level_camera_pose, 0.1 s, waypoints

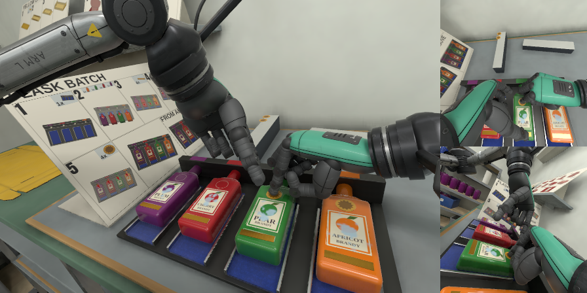R 54 210 265, -54 81 22, -58 -55 60, 0, tips 21 44 81, 17 48 125, 6 44 75, -10 40 67, -22 39 60. L 24 155 254, 34 87 -35, -9 -34 -94, 62, tips 15 5 124, 15 -100 125, 6 -44 74, -10 -40 66, -21 -39 60. Base. Head 29 7. Camera 272, -7 42 91, 99 17 0
R514553316446581522442445560000t500500500i500500500m500500500r500500500l500500500 L506539313534587465491466406062t500500500i500500500m500500500r500500500l500500500 B500500500 E500500

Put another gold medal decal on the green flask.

R514552316446582521442446561001t500501500i501494498m500499500r500500501 L506536316534587465491466406044t500487500i500513500l501500499 E501503
